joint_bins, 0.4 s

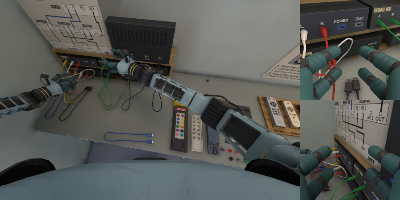R joints 46 4 -67 68 -10 0 143, 590 195 1080, 56 83 -3, 83 -56 0, 49, tips 19 -33 131, 19 33 131, -19 33 131, -19 -33 131. L joints 68 64 -124 58 -128 -49 -53, 571 449 946, 83 -48 -29, -49 -87 0, 24, tips 19 20 131, 19 -20 131, -19 -20 132, -19 20 131. Torso joints 813. Base. Head 0 60. Camera 120 3 1496, 49 0 -87, 0 -100 0

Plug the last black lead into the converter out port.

128 127 128 127 124 128 132 113 128 128 128 128 128 128 128 128 128 128 128 128 126 128 132 127 125 129 129 55 128 128 128 128 128 128 128 128 128 128 128 128 122 128 128 128 128 128
